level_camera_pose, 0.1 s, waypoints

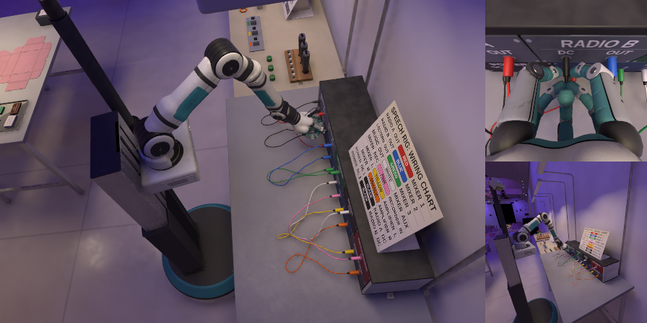R 182 1248 924, 66 75 4, -56 54 -63, 19, tips 0 -24 147, 23 -8 147, 4 6 142, 12 -17 93, -7 -2 142. Base. Camera 2225, -11 84 53, 99 13 0
R546812481566575504444554437019t500500500i500500500m500500500r500500500l500500500 B500500500

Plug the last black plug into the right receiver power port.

R546812481566575504444554437023m503505500l494498500 B499500500
